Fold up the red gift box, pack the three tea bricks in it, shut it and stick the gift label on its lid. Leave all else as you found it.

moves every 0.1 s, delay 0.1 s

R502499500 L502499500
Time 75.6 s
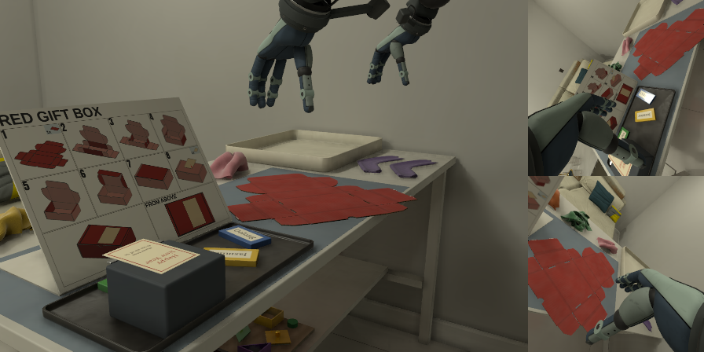C514 R569513515500600500446500584080t513490603i518589604m503589605r489590602e647462472 L509517418500600500553500415081t513510603i518411604m503411605r489410602e582447398

R502498500 L502497500
R502493499e499495500 L501492500e499494501
R502486499e499487501 L501486499e498486501
R502480499e499481501 L502480499e498480501
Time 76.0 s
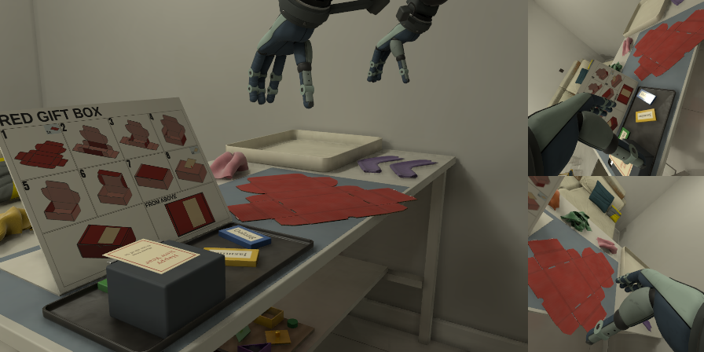C514 R569511515500600500446500584080t513490603i518589604m503589605r489590602e647462472 L509515418500600500553500415081t513510603i518411604m503411605r489410602e583446398

R502476500e498479499 L502476499e500479500
R501472500e498479498 L502472500e501479499
R501474500e498480499 L502475500e500479500
R501478499e498480500 L501478500e499479501
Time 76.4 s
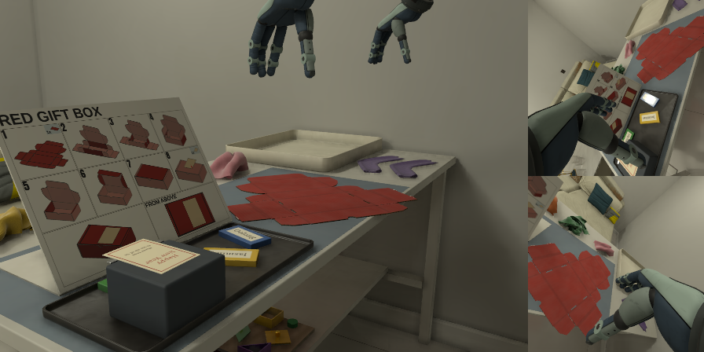C514 R569500516500600500446500584080t513490603i518589604m503589605r489590602e647453471 L509505418500600500553500415081t513510603i518411604m503411605r489410602e583437398

R502480499e499480501 L501479500e498479501
R502479500e499480501 L501478499e499479501
R502479500e499480500 L502478499e499479501
R502479499e499480500 L502479499e499479501
